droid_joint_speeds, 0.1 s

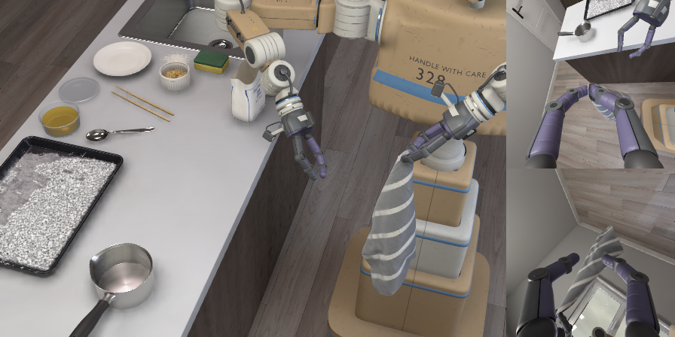R joints 101 83 -97 132 -37 -2 -39, 414 -258 1100, 57 58 -58, -79 22 -56, 34, tips 0 -26 146, 0 25 146. L joints 104 8 -59 80 -76 -3 164, 469 -67 1261, 34 -68 -65, -93 -13 -35, 0, tips 0 4 147, 0 -8 146. Torso joints 554. Camera 1513 -12 2239, -66 -24 -71, -32 95 -2

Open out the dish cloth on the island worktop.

[-0.27, 0.01, -0.14, 0.02, 0.36, -0.09, 0.49, 0.73, 0.000, 0.000, 0.000, 0.000, 0.000, 0.000, 0.13, -0.15, -0.19, -0.35, -0.06, 0.12, 0.07, 1.00, 0.000, 0.000, 0.000, 0.000, 0.000, 0.000, 0.003]
